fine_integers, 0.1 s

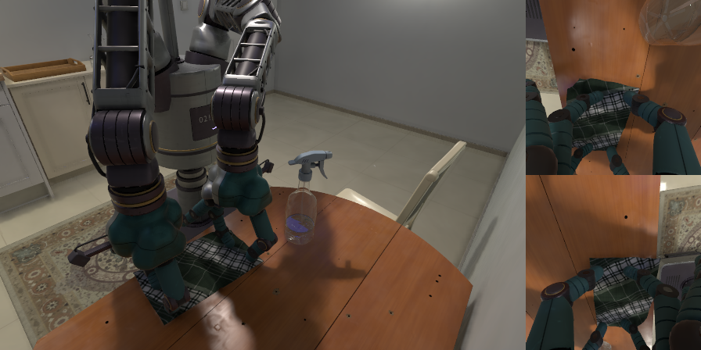R 704 -558 819, 0 0 -100, -99 12 0, 43, tips 0 -37 232, 37 164 206, 0 35 234, -37 164 207. L 728 -359 819, 0 0 -100, 100 9 0, 43, tips 0 37 231, 37 -161 210, 0 -35 234, -37 -162 208. Camera 1115 -720 1354, -56 64 -53, 74 67 2
70361,-55761,81893,20774,-23553,-17,4341,0,-3686,23153,3685,16396,20626,0,3484,23445,-3685,16386,20650,72848,-35923,81855,21208,23133,12,4337,0,3702,23130,3685,-16086,20971,0,-3465,23414,-3685,-16240,20839

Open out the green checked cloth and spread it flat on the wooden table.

70317,-55748,81754,20742,-23532,-87,4380,0,-3801,23213,3685,16421,20599,0,3533,23511,-3685,16380,20701,72826,-35933,81554,21191,23152,20,4446,0,3737,23144,3685,-16536,20529,0,-3509,23449,-3685,-16466,20622
